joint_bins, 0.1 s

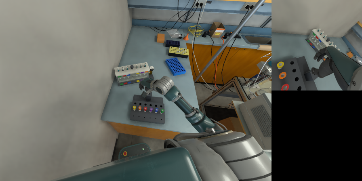R joints 3 38 -17 123 30 -69 15, 458 -154 157, 5 4 -100, 94 34 6, 30, tips 15 24 125, 24 69 126, 6 70 126, -10 40 66, -21 39 59. Torso joints 910. Base. Head -13 58. Camera 120 -20 737, 52 -11 -85, -22 -98 0

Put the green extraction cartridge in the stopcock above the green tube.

108 129 138 135 117 132 139 80 128 128 128 128 128 128 128 128 128 128 128 128 128 128 128 128 128 128 128 128 128
